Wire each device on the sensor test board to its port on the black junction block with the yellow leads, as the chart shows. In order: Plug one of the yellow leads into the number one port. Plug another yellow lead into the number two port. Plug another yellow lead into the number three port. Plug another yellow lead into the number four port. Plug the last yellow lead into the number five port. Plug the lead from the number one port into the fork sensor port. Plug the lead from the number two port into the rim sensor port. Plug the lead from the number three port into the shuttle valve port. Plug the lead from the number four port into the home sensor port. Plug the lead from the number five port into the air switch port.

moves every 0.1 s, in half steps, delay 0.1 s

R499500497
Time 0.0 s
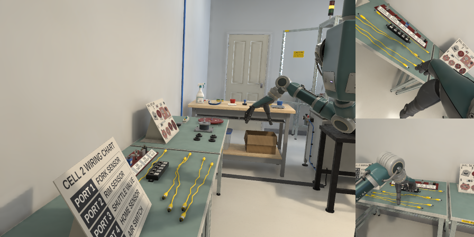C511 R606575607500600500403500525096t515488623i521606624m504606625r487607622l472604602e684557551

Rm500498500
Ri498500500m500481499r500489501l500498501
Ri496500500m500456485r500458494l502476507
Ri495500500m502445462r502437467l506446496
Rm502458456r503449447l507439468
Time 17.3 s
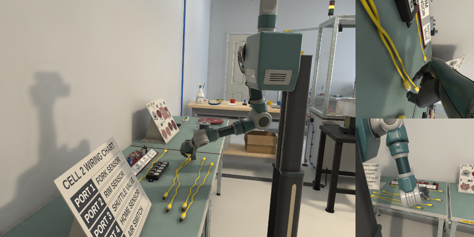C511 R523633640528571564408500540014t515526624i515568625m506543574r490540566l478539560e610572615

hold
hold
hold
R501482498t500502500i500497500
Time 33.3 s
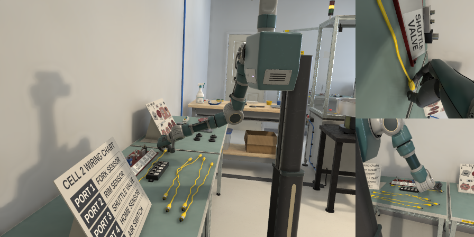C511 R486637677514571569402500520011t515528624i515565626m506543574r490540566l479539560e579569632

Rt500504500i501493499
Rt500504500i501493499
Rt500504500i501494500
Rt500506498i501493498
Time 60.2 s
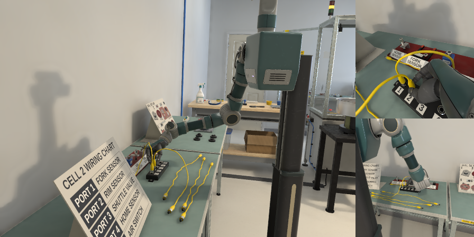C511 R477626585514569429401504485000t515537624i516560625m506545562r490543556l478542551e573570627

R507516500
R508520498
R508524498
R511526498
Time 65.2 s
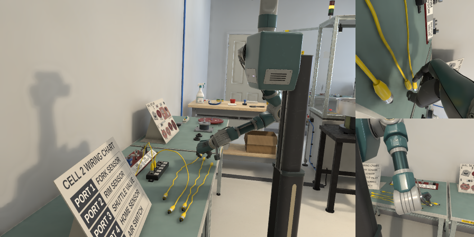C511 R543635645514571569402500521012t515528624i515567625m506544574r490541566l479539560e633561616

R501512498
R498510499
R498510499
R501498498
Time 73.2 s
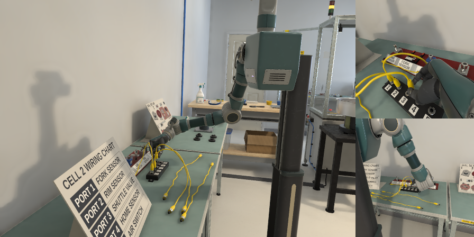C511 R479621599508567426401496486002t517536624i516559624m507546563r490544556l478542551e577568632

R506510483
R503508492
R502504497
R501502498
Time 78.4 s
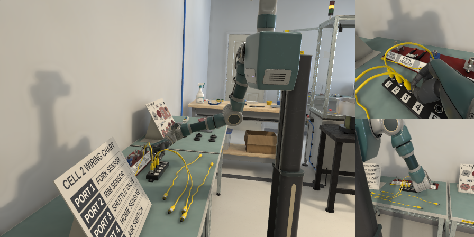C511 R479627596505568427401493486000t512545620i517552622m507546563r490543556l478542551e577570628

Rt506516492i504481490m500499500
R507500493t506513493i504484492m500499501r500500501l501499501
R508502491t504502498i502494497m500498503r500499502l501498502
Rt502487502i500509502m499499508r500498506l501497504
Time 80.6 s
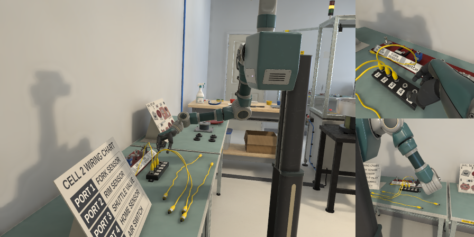C511 R489618615498584446400495494014t515527625i515569627m506543574r490540566l478539559e594563642

R589500561567524495500
R590504564568524494500e594510434
R594506572571526489500
R598510577573528485500
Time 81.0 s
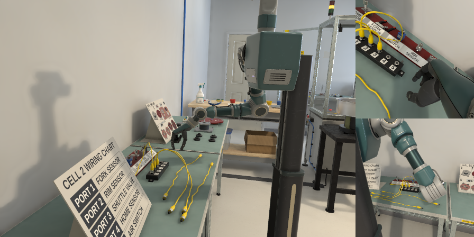C511 R508618632495599491401496510014t515527625i515569627m506543574r490540566l478539559e616560639

R599514579574528481500
R597520578573526475500e539510420
R583536567567524474500e515506458
R564554552558520475500e493510481
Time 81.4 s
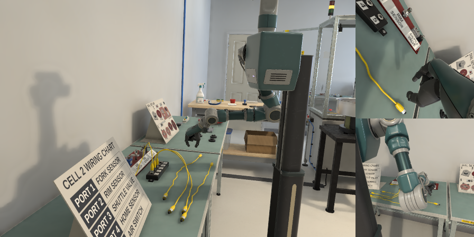C511 R529619651510591541404498528014t515527625i515569627m506543574r490540566l478539559e629562620

R536560530542514482500e478514498
R513556509524510489500e471516498
R504536498510504495500
hold
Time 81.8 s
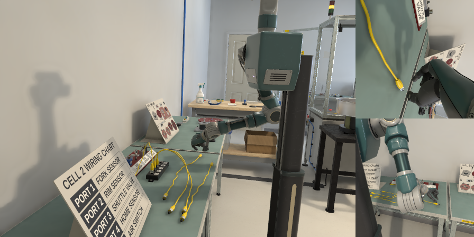C511 R538629659526572564407499538014t515527625i515569627m506543574r490540566l478539559e626565618

R500504496501500498500
hold
hold
hold
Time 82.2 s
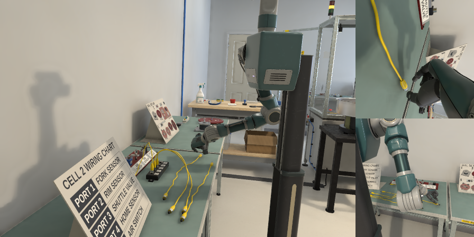C511 R538631659527570566408500538014t515527625i515569627m506543574r490540566l478539559e625565617

R500502500
R502506501
R502510501
R500512500500502500500
R498510499
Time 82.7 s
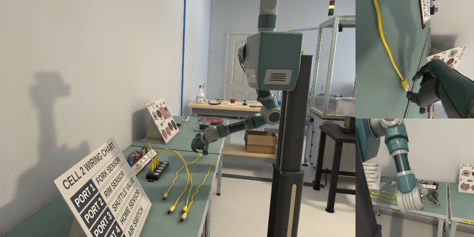C511 R538633659527571566408500538014t515527625i515569627m506543574r490540566l478539559e625565617

R501510498
R501512498
R501512498
R501512498
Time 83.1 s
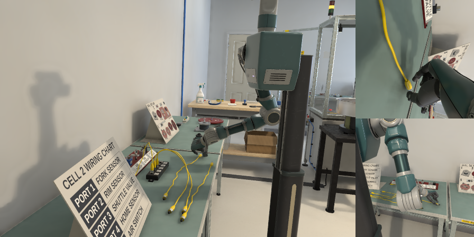C511 R538635659528571565408500539014t515527625i515569627m506543574r490540566l478539559e623566617

R499512497
R498510499
R501500498
R501498498
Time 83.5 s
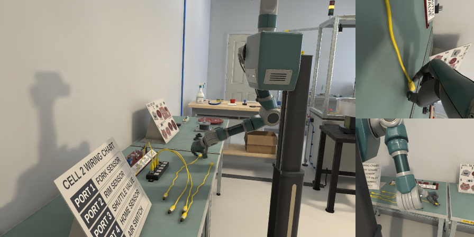C511 R538637659528570565408500539014t515527625i515568626m507543574r490540566l478539559e623567616

Ri500499499
hold
Ri500498499
Ri500501501
Rt500502500i500501501
Rt500506500i500497501
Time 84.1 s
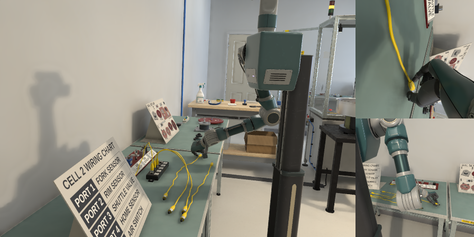C511 R538637659528571565408500539014t515527625i515568626m507543574r490540566l478539559e623567616

R499498497i500494500
Rt500506500i501493500
Rt500505500i501492500
Rt500505500i501493500
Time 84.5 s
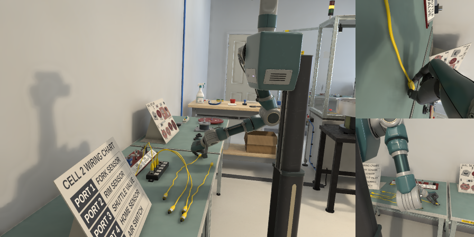C511 R538637659528571565408500539005t515533625i516562627m506543574r490540566l478539559e623567616

Rt501504499i501494499
Rt502518493i503480492m500500498r500501498l501500499
Rt504532485i506467483m500500497r500500497l501500497
Rt505538479i508462477m500500497
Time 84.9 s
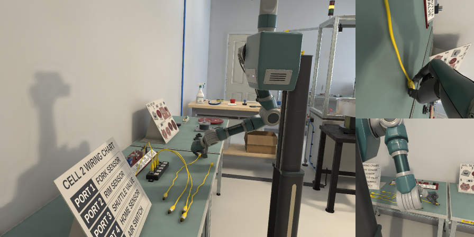C511 R538637659528571565408500539001t515535625i516559626m506543573r490540565l479539559e623567616

Rm500500497r500500497
Rt506538480i508462478m500500497r500500497l501501498
Rm500500497l501501498
Rm500500497r500500497l500501498
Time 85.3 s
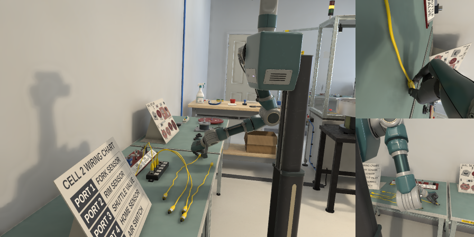C511 R538637659528571565408500539000t514536624i516558626m507544569r490540561l479540555e623567616

hold
Rm500500497r500501497l500500498
hold
Rm500500497r500501498l500501498
hold
R500496500
R500492500m500501498r499501499l500501499
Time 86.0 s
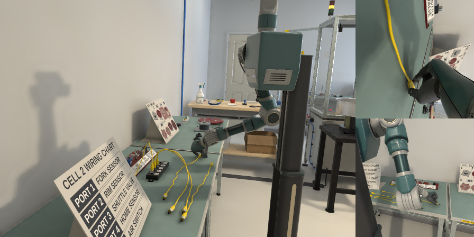C511 R538637659528571565408500539000t514536624i516558626m507544564r490541557l478541552e623567616

R499484497
R498476492
R498470489
R496468488
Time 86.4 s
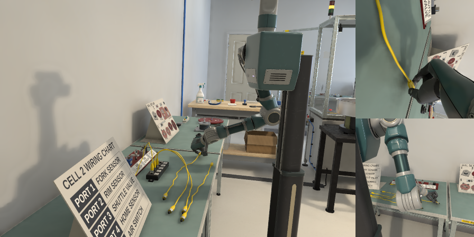C511 R538633659528571565408500539001t514536624i516558626m507545562r490542556l478542551e624566616

R496478491
hold
hold
hold
hold
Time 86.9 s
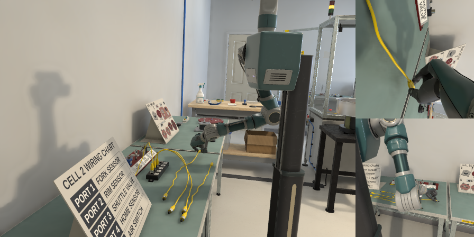C511 R537629657528571565408500539001t514536624i516558626m507545562r490542556l478542551e625566616

hold
R498500499
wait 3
R494480494494496501500
R490458486487494506500
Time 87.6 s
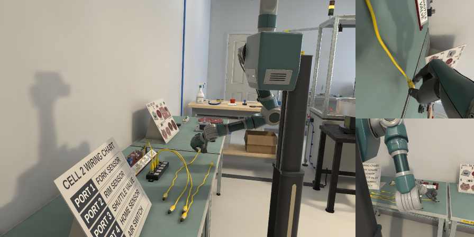C511 R537630658528571565408500539001t514536624i516558626m507545562r490542556l478542551e624566616

R479438465475492510500
R468432442464488512500
R458440417457484515500e508486529
R456456398453484515500e498492525
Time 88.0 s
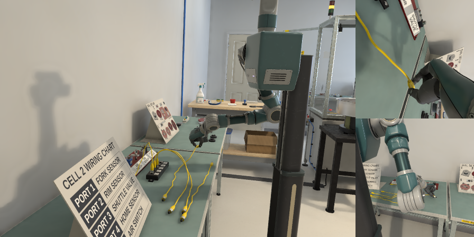C511 R533619651519582553406500533001t514536624i516558626m507545562r490542556l478542551e628563620

R454470390451484514500
R452476389450484511500t507538480r500501500
R453482387450484511500
R451486391449484510500
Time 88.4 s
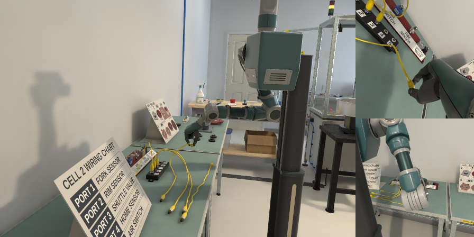C511 R523612628505597524402500521001t514536624i516558626m507545562r490542556l478542551e626563623

R443490395445482508500
R432492409442480506500
R416498449438480504500
R404504491438480501500
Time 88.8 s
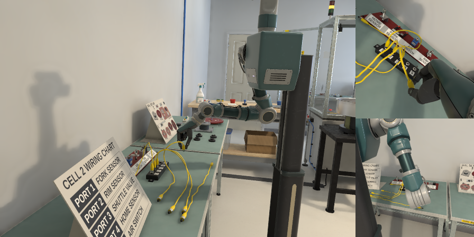C511 R511610605499599486400500508001t515536624i516558626m507545562r490543556l478542551e616566627

R395508535441484500500e390498558
R392514562443486500500e382502529
R404524565451488499500e381502512
R424536556458488499500e382500499
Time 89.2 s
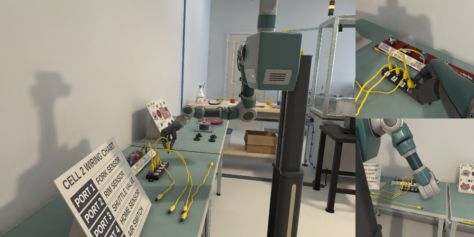C511 R490611607505584446400501494001t515536624i516558626m507545562r490543556l478542551e594566638

R454544535468492498500
R481542514477494499500
R499530502488498500500
R503512499
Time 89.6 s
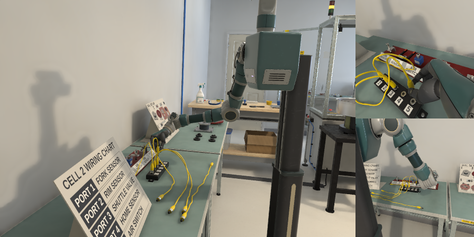C511 R479619614511568427401500486001t515536624i516558626m507545562r490543556l478542551e575566636

hold
hold
hold
hold
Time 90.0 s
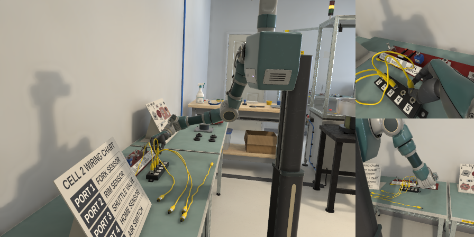C511 R479621614511567426401500486001t515536624i516558626m507545562r490543556l478542551e573566635

hold
R504498498
hold
R504498498
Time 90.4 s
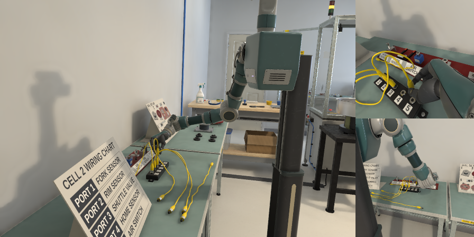C511 R479621614511567426401500486001t515536624i516558626m507545562r490543556l478542551e573566635

hold
hold
R506498483503498502500
R510500466508498503500
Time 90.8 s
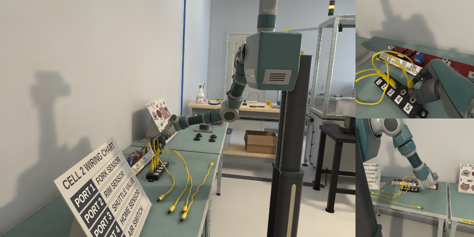C511 R479621614510567426401500486001t515536624i516558626m507545562r490543556l478542551e574566635

R512504455508500503500
R512508455508500503500
R509510468
R505512482
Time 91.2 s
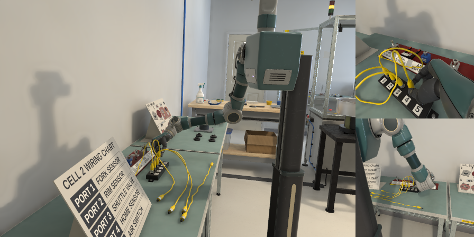C511 R481622606510571430401499485001t515536624i516558626m507545562r490543556l478542551e578568633

R503512492
R502510497
R503508499
R501508498
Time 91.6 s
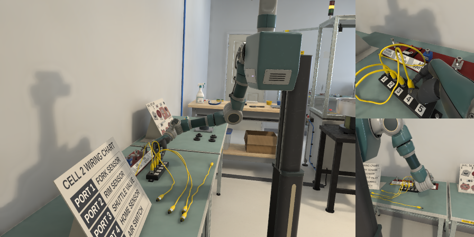C511 R481625605510571430401499485001t515536624i516558626m507545562r490543556l478542551e578569632

R501506498
R504506498
hold
R504504498
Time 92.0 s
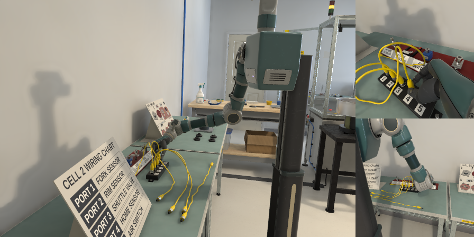C511 R481626605510571430401499485001t516536624i516558626m507545562r490543556l478542551e577569631

hold
hold
R504506498
R507510497
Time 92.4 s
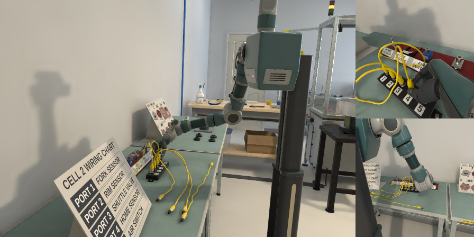C511 R481626605509571430401499485001t516536624i516558626m507545562r490543556l478542551e577569631

R507514497
R507516497
R508520498
R509522496
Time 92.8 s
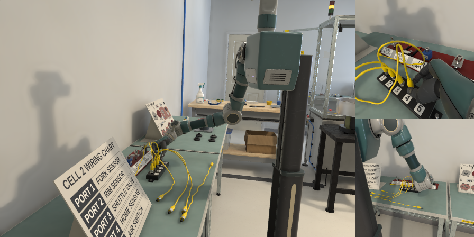C511 R481627605509571430401498485000t518536624i516558626m507545562r490543556l478542551e577569631

R509524496t501537480
R512526496t501537480i508461477
R512526496
R510524495
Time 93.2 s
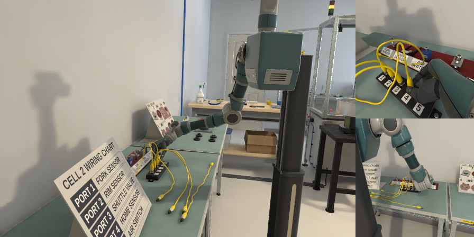C511 R481628605508571430401497485000t521537624i516558626m507545562r490543556l478542551e576569630

R510514492
R510502492
R510502492
hold
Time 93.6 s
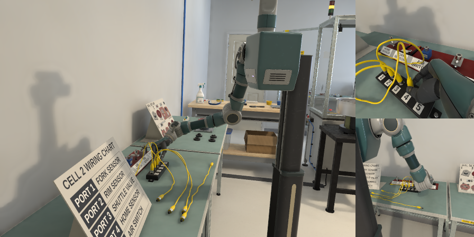C511 R481628605509571430401498485000t521537624i516558626m507545562r490543556l478542551e576569630

R509504494
hold
hold
R510508495
R510512495
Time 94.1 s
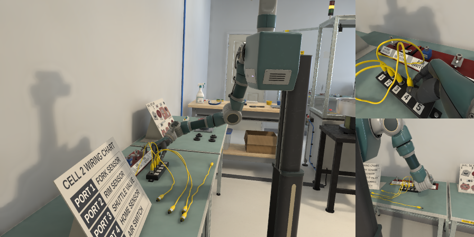C511 R481628605509571430401498485000t520537624i516558626m507545562r490543556l478542551e577569630

R513516494
R513520494
R513524494
R513526494
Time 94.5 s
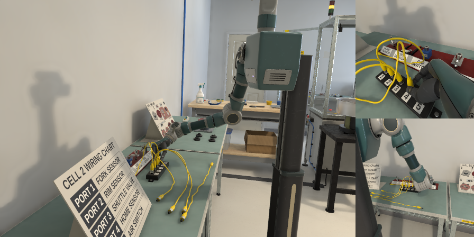C511 R481629605508571430401497486000t521537624i516559626m507545562r490543556l478542551e577569630

hold
R513522494
R512514493
R512506493
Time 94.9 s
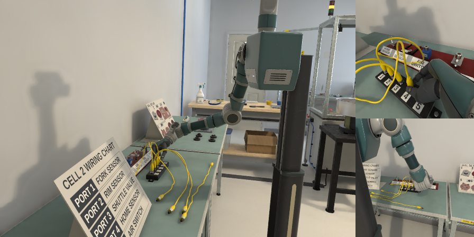C511 R481629605508571430401497486000t522538624i516559626m507545562r490543556l478542551e576569630

R510504492
hold
hold
R510504495t500528487i506469485
R510502495t500510497i502489497
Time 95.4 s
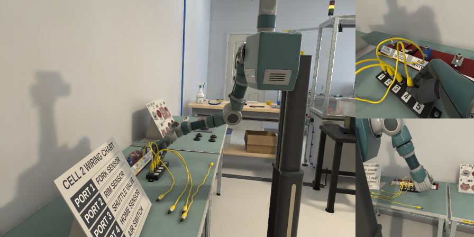C511 R481629605509571430401498485000t521538624i516559626m507545562r490543556l478542551e577569630

Rt500499500i500501500
R509502494t500499500
Rt500498499i500501499
R504498498i500500499
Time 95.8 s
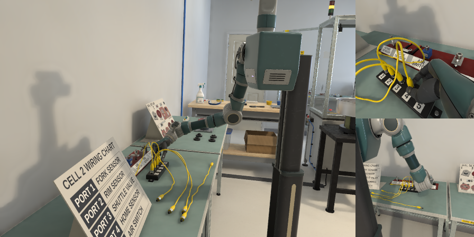C511 R482629605509571430401498485002t521536624i515562627m507545562r490543556l478542551e577569630

R504488509t499495500i499503499m500500502r500499501l500499501
R504472524502500501500t497493501i499505499r500499504
R514456542509504501500t496494501m500500505l501498505
R531448548521506501500i500502500m500499508r500499507l501499503
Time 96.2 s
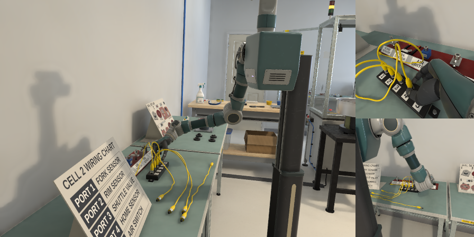C511 R482626607509571431401499485009t519531624i515565626m507545564r490542557l478541552e578568632

R565460539538510503500t497498500i500499500l501499506
R592474523554514504500m499500504r500499505
R605486510560516503500m499500502r500500502l500499504e629460532
R603492499560516503500m500500502r500500501e615472498
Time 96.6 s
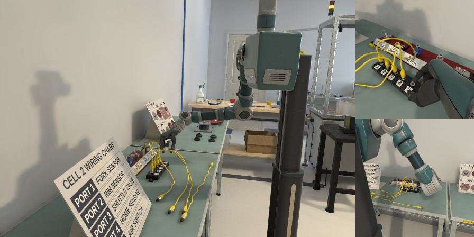C511 R494619617504587451400500493013t516528624i515567625m507544571r490541565l479540558e597563641

R598500496558514502500m500500502e608494450
R599504497560516498500m500500502
R604506500564518496500
R608508502565518494500
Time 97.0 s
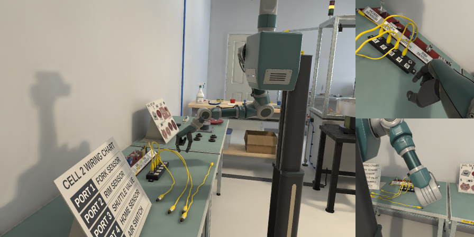C511 R515618619499600492400499505013t515527624i515567625m506543573r490540566l478539559e621561633

R606510501565518491500
R602512501562518488500e568480356
R597526500562518485500e547476392
R590548500563518483500e523484438
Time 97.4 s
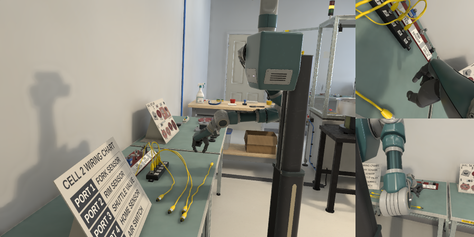C511 R537619622506593537402499518013t515527624i515567625m506543574r490540566l478539559e640558603

R565560499553514484500e498502480
R531560496535508489500e477520507
R507544497518504495500e475522517
R499522497
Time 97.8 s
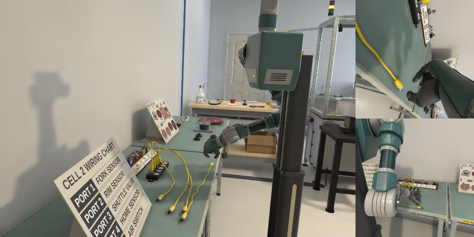C511 R551627624518574564404500527013t515527624i515567625m506543574r490540566l478539559e641558597

R499506497501500498500
R502502497501500498500
hold
R499500497
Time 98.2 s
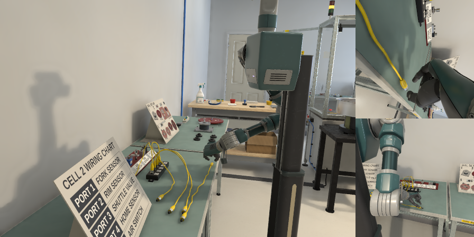C511 R552631624520571568404500528013t515527624i515567625m506543574r490540566l478539559e639559598

hold
R498502499e496502514
R498506499e494502525
R498510499e492504528
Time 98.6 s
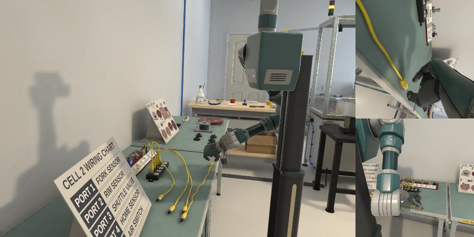C511 R552631624520571568404500528013t515527624i515567625m506543574r490540566l478539559e639559599

R498512499e491504525
R498512499e492504523
R498510499e492504521
R501512498e492504521
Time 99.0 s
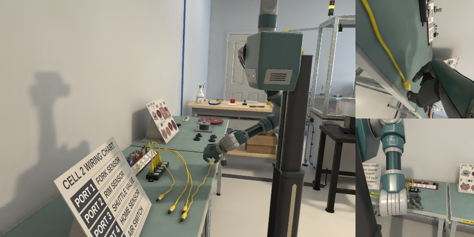C511 R552634624520571568404500528013t515527624i515567625m506543574r490540566l478539559e637560604

R501512498e492504521
R499512497e490504520
R498510499e489504521
R498512499e489502521
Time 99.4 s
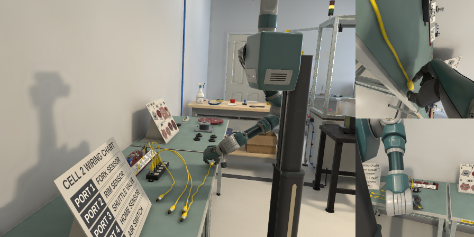C511 R552636624520571568404500528013t515527624i515567625m506543574r490540566l478539559e635561608

R498510499e490502520
R499500497e501500498
R501498498
hold
